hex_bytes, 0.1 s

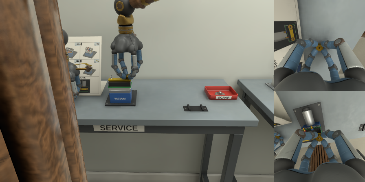R -46 329 867, 1 100 0, 50 0 -87, 22, tips 0 -21 178, 20 0 178, 0 21 178, -21 0 178. L -328 446 873, 0 100 0, 74 0 -67, 22, tips 0 21 177, 21 1 177, 0 -21 177, -21 0 178. Base. Camera 465, -1 43 90, 100 2 0

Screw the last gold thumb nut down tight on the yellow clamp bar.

8008008008077F7A49F688008008007E37FF7E88007EC7F18168007F5800800800800800800F69800800800800800800800800800800800800800800800
